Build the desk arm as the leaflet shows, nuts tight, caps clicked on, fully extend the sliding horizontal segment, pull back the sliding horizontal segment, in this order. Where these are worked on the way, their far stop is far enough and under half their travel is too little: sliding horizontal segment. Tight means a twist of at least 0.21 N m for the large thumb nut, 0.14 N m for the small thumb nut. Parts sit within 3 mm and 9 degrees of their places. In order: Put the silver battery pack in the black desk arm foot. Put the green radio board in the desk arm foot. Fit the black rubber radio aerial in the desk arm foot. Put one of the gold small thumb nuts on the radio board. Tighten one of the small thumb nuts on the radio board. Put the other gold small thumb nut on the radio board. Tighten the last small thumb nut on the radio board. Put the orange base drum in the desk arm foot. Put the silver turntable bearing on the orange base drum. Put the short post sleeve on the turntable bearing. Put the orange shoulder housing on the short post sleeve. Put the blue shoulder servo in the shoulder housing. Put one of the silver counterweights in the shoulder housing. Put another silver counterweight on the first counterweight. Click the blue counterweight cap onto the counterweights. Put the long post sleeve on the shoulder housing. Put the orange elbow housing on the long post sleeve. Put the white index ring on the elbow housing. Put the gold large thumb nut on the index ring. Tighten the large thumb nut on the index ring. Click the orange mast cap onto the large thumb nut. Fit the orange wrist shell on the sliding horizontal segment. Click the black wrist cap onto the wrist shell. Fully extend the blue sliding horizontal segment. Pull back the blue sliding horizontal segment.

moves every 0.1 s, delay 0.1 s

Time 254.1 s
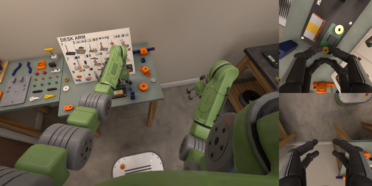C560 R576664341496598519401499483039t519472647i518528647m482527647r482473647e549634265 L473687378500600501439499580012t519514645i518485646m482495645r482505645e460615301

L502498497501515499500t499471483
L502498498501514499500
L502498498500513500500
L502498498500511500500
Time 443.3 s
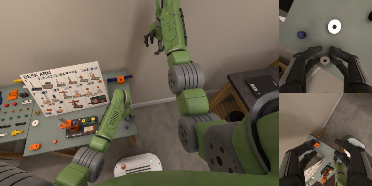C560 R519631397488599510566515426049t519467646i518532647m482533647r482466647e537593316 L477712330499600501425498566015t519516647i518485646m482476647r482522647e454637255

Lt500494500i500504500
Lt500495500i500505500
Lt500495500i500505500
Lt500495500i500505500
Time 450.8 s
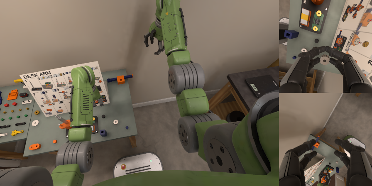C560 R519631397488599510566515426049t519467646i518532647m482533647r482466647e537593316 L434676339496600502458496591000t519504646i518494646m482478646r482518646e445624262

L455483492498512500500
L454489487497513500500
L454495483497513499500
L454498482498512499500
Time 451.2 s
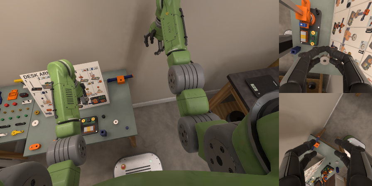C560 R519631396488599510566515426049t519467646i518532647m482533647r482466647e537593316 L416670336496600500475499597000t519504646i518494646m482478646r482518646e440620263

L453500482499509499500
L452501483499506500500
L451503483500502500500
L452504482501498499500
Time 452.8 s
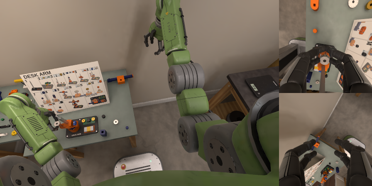C560 R519631397488599510566515426049t519467646i518532647m482533647r482466647e537593316 L383681305500600501469499595000t519504646i518494646m482478646r482518646e437625249

L501498499
hold
hold
hold
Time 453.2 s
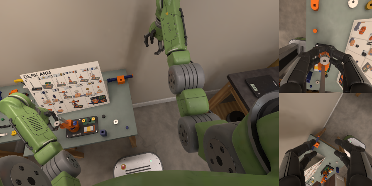C560 R519631397488599510566515426049t519467646i518532647m482533647r482466647e537593316 L383681306500600501469499595000t519504646i518494646m482478646r482518646e437625249

hold
hold
hold
hold
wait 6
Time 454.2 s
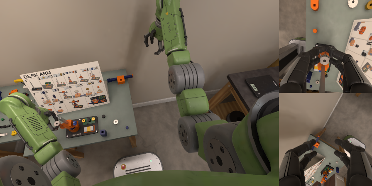C560 R519631397488599510566515426049t519467646i518532647m482533647r482466647e537593316 L383681306500600501469499595000t519504646i518494646m482478646r482518646e437625249

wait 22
L500501500499500500500
L500503501499499501500
L500505501499499501500
L501505500
L501505499
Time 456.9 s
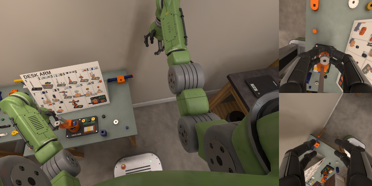C560 R519631397488599510566515426049t519467646i518532647m482533647r482466647e537593316 L383683306499600500468500595000t519504646i518494646m482478646r482518646e436625250

L501504499
L500505499
L500505499
L500505498
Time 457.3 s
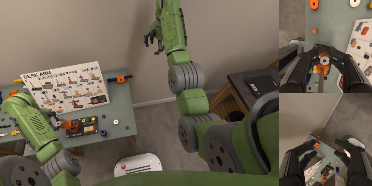C560 R519631397488599510566515426049t519467646i518532647m482533647r482466647e537593316 L383685306499600500468500595000t519504646i518494646m482478646r482518646e436626250

L499504499
L499505499
L499505499
L499505498
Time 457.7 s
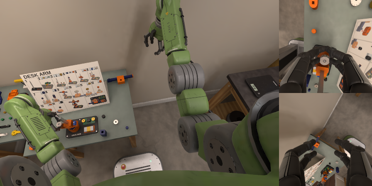C560 R519631397488599510566515426049t519467646i518532647m482533647r482466647e537593316 L383687306499600500468500595000t519504646i518494646m482478646r482518646e436627250

L500504498
L500505498
L500505498
L500505498
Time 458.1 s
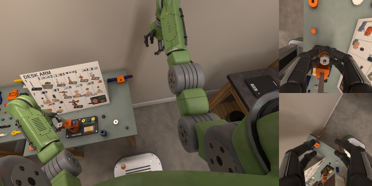C560 R519631397488599510566515426049t519467646i518532647m482533647r482466647e537593316 L383690306499600500468500595000t519504646i518494646m482478646r482518646e436627250

L500505499
L500505499
L500504499
L500504499
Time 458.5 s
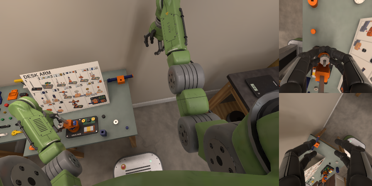C560 R519631397488599510566515426049t519467646i518532647m482533647r482466647e537593316 L383692306499600500468500595000t519504646i518494646m482478646r482518646e436628250

hold
hold
hold
hold
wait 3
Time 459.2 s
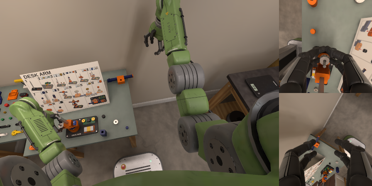C560 R519631397488599510566515426049t519467646i518532647m482533647r482466647e537593316 L383692306499600500468500595000t519504646i518494646m482478646r482518646e436628250

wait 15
L500500499i500520489
Lt499493495i500513492m500516494r500485494
Lt499508499i500496498m500505498r500497498
Lt500520501i500481501m500496500r500508500
Lt500521502i500478502m500494501r500510501
Lm500494501r500510501
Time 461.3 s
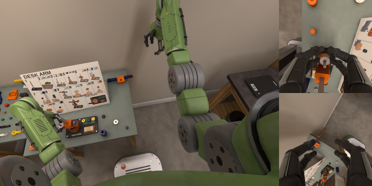C560 R519631397488599510566515426049t519467646i518532647m482533647r482466647e537593316 L383693306499600500468500595026t518522646i518480646m482475646r482524646e437628250

L501499499t500506500r500505501
Lm500499500
Lt500502500i500497500m500498500r500501500
L501498499t500506500i500493500m500494500r500505500
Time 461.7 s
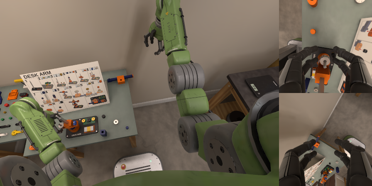C560 R519631397488599510566515426049t519467646i518532647m482533647r482466647e537593316 L383692306499600500468500595040t518528647i518472647m482472647r482529647e437628250

L501495500i500494500
L501486501500500501500
L503476501499500502500
L510467504499500501500
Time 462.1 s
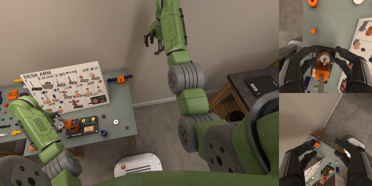C560 R519631397488599510566515426049t519467646i518532647m482533647r482466647e537593316 L384687306498600500468500595051t518534647i518466647m482466647r482533647e437627249

L520463507499500498500
L531467510499500495500
L538474512499500492500
L543483513499500493500
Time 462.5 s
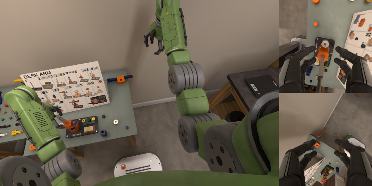C560 R519631397488599510566515426049t519467646i518532647m482533647r482466647e537593316 L395674310503600499468502595051t518534647i518466647m482466647r482533647e439622250

L544490513499500496500
L538495511499500499500
L531497509499500500500
L526499508499500501500
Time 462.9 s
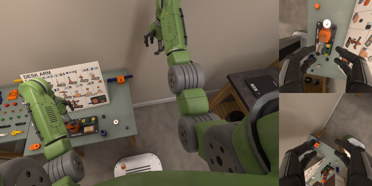C560 R519631397488599510566515426049t519467646i518532647m482533647r482466647e537593316 L410671315505600497468504595051t518534647i518466647m482466647r482533647e442621249

L527500508499500502500
L534502510499500503500
L542503511499500502500
L547506509500500500500
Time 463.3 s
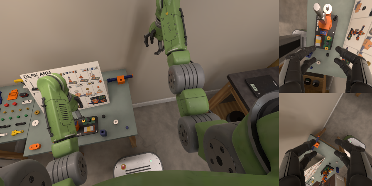C560 R519631397488599510566515426049t519467646i518532647m482533647r482466647e537593316 L424672320501600495468505595051t518534647i518466647m482466647r482533647e445623249

L548509505501500497500e507504497
L547514500502500494500
L545520496503500492500
L539529493503500494500
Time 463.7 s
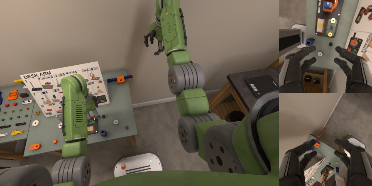C560 R519631397488599510566515426049t519467646i518532647m482533647r482466647e537593316 L443678321506600497468505595051t518534647i518466647m482466647r482533647e447627246

L532536493503500498500
L526541494503500502500
L521542495502500505500
L516536496502500505500
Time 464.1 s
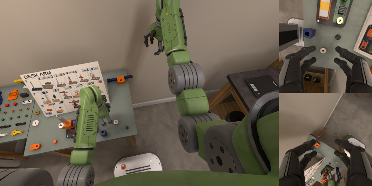C560 R519631397488599510566515426049t519467646i518532647m482533647r482466647e537593316 L454694319504600500469502595051t518534647i518466647m482466647r482533647e449633241

L512527496502500504500
L507515497502500502500
L502505498501500501500
hold
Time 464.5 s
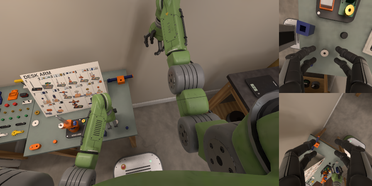C560 R519631397488599510566515426049t519467646i518532647m482533647r482466647e537593316 L458702318500600501469499595051t518534647i518466647m482466647r482533647e449635240

hold
hold
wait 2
L500511497
L500522496
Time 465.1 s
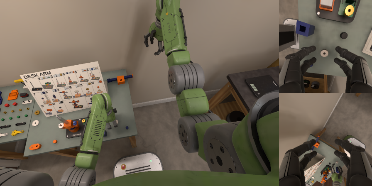C560 R519631397488599510566515426049t519467646i518532647m482533647r482466647e537593316 L457702318500600501468499595051t518534647i518466647m482466647r482533647e449636240

L501526495
L501522497
L501514498
L500505499
